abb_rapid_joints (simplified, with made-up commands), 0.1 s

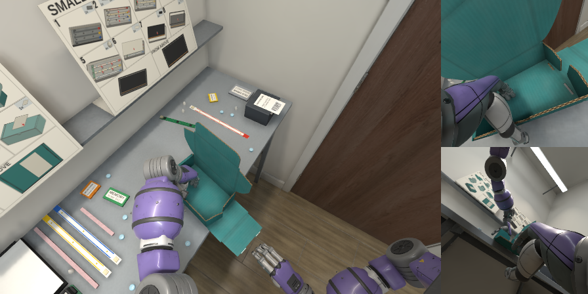R joints 49 29 -105 101 -86 -81 115, 355 27 820, 83 32 -46, 44 16 89, 41, tips 15 19 124, 21 75 125, 4 75 125, -12 76 121. L joints 91 21 -57 45 71 -75 -43, 634 171 881, -14 25 -96, -50 82 29, 80, tips 15 1 124, 21 -94 126, 4 -94 126, -12 -95 121. Torso joints 448. Base. Camera 305 187 1620, 51 -23 -83, -40 -92 0
T_ROB_R: MoveAbsJ [49.0,29.3,-104.8,101.2,-85.6,-80.5,114.6], v10, fine, tool0;
T_ROB_R: g_MoveTo 41.3;
T_ROB_R: Set_thumb [14.6,19.0,123.9];
T_ROB_R: Set_index [20.8,75.1,125.1];
T_ROB_R: Set_middle [4.1,75.4,124.9];
T_ROB_R: Set_ring [-12.1,76.0,121.4];
T_ROB_L: MoveAbsJ [90.8,20.5,-56.6,44.7,70.8,-75.4,-42.7], v10, fine, tool0;
T_ROB_L: g_MoveTo 79.8;
T_ROB_L: Set_thumb [15.0,0.7,124.2];
T_ROB_L: Set_index [21.0,-93.9,125.9];
T_ROB_L: Set_middle [4.4,-94.3,125.5];
T_ROB_L: Set_ring [-12.3,-94.7,121.4];
Set_torso [448.2];
Set_base [0.0,0.0,0.0];

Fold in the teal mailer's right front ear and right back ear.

T_ROB_R: MoveAbsJ [49.2,29.0,-104.9,100.0,-85.4,-80.1,115.1], v80, fine, tool0;
T_ROB_R: g_MoveTo 41.8;
T_ROB_R: Set_thumb [14.7,18.7,123.9];
T_ROB_R: Set_index [20.8,75.3,125.1];
T_ROB_R: Set_middle [4.1,75.9,125.0];
T_ROB_R: Set_ring [-12.1,75.8,121.4];
T_ROB_L: MoveAbsJ [90.8,19.2,-57.7,42.1,70.1,-75.7,-43.6], v150, fine, tool0;
T_ROB_L: g_MoveTo 81.7;
T_ROB_L: Set_thumb [15.1,0.7,124.3];
T_ROB_L: Set_index [21.9,-96.1,125.9];
T_ROB_L: Set_middle [4.8,-96.1,125.9];
T_ROB_L: Set_ring [-12.3,-94.9,121.3];
